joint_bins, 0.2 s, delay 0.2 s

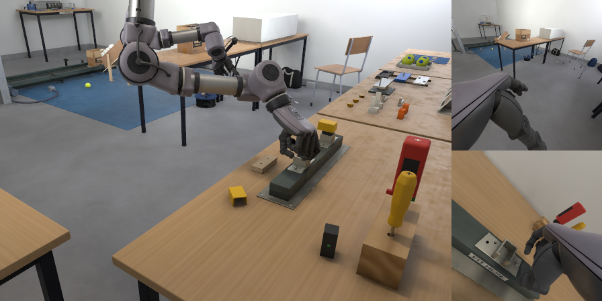R joints -15 20 98 -19 -65 56, 366 -479 73, -8 -16 -98, 71 -70 5, 8, tips 15 30 109, 22 62 110, 5 44 74, -11 40 65, -27 38 59. L joints -21 5 120 139 78 -58, 361 326 103, 60 12 -79, 24 -97 4, 96, tips 15 12 123, 26 -105 124, 5 -106 125, -16 -106 122, -40 -102 103. Torso joints 588. Base. Camera 39 -1236 475, 17 89 -43, 98 -18 2

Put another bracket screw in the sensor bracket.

128 128 129 128 128 128 22 128 128 128 128 128 128 128 128 128 128 128 128 128 128 128 128 128 128 128 128 128 255 128 128 128 128 128 128 128 128 128 128 128 128 128 128 128 128 128 128 128
